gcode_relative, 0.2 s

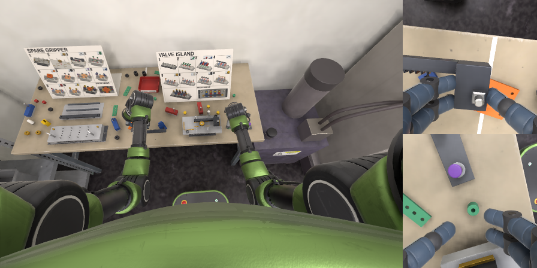R 537 -200 73, 0 0 -100, -96 27 0, 31, tips 0 -24 146, 12 23 147, -12 24 147. L 509 278 144, 1 1 -100, 0 100 1, 27, tips 0 24 145, 12 -21 146, -12 -21 146. Base. Head -4 67. Camera 93 -4 965, 39 -3 -92, -7 -100 0

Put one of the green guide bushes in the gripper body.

T1 G91 G1 X0.4 Y0.1 Z-1.0 A0.0 B0.0 C0.0 S30.8
T2 G91 G1 X0.0 Y0.0 Z0.0 A0.0 B0.0 C0.0 S12.8
